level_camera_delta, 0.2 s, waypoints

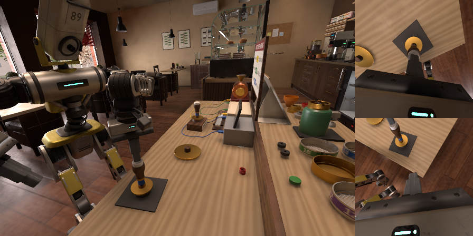R -328 230 276, 54 82 21, 36 0 -93, 0. L -138 268 399, 0 100 0, -90 0 -44, 0. Base. Camera 406, -2 36 93, 100 6 0

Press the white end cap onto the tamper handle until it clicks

R500500500 L501504500500500500500 B500500500
